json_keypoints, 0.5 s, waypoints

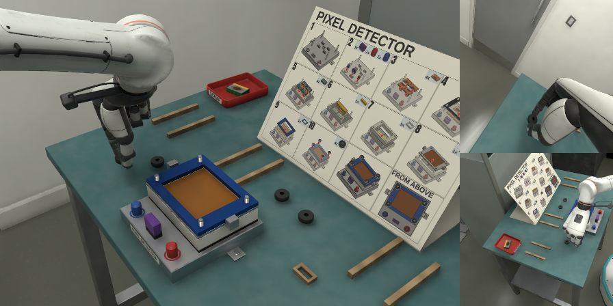R 511 134 62, 1 0 -100, 34 94 0, 10, tips 22 44 176, 22 86 178, 10 63 90, -14 59 80, -31 59 72. Base. Camera 68 -517 611, 61 52 -59, 64 -77 -2
{"arm": {"points": [510.2, 134.4, 181.7, 506.4, 120.5, 61.6, 516.4, 148.3, 61.7], "thumb": [21.5, 43.6, 176.3], "index": [22.4, 85.9, 178.1], "middle": [9.5, 63.1, 89.9], "ring": [-14.1, 59.2, 80.2], "little": [-30.8, 59.1, 72.3]}, "base": [0.0, 0.0, 0.000]}

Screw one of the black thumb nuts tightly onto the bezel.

{"arm": {"points": [509.3, 113.9, 243.1, 506.4, 104.2, 123.1, 513.1, 123.0, 123.1], "thumb": [22.4, 53.5, 174.1], "index": [23.9, 76.6, 176.0], "middle": [9.5, 64.5, 88.7], "ring": [-14.6, 60.8, 79.3], "little": [-30.1, 58.9, 72.2]}, "base": [0.1, 0.0, 0.001]}
